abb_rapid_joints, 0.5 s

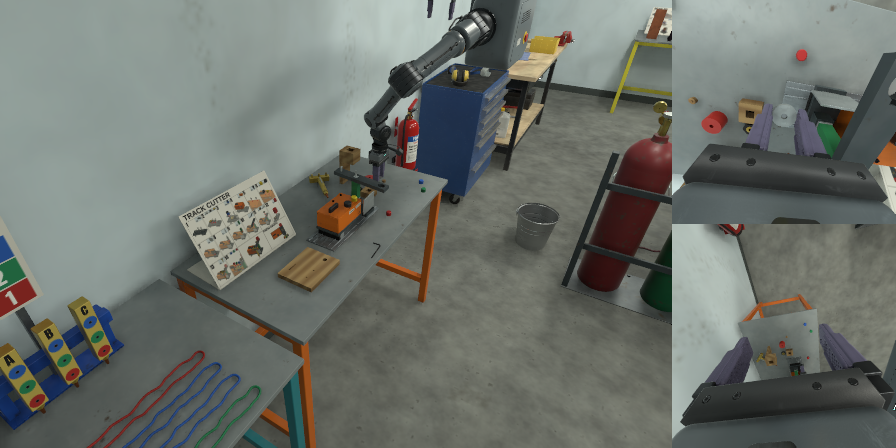R joints -14 141 48 129 -68 51 78, 340 -218 728, 0 0 -100, -100 0 0, 94. L joints 43 68 -92 98 -45 -22 112, 306 404 167, 0 0 -100, 0 100 0, 33. Torso joints 781. Base. Camera -467 1916 1079, 45 -68 -57, -84 -55 -1
T_ROB_R: MoveAbsJ [-13.6,141.0,48.2,128.7,-67.7,50.8,78.3], vmax, fine, tool0;
T_ROB_R: g_MoveTo 94.0;
T_ROB_L: MoveAbsJ [43.0,67.5,-92.4,97.8,-44.6,-21.9,111.5], vmax, fine, tool0;
T_ROB_L: g_MoveTo 32.9;
Set_torso [780.9];
Set_base [0.0,0.0,0.0];

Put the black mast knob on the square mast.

T_ROB_R: MoveAbsJ [-13.6,141.0,48.2,128.6,-67.7,50.8,78.2], vmax, fine, tool0;
T_ROB_L: MoveAbsJ [51.5,76.7,-85.6,98.0,-57.9,-12.5,107.5], vmax, fine, tool0;
T_ROB_L: g_MoveTo 0.5;
Set_base [0.2,-0.1,0.0];
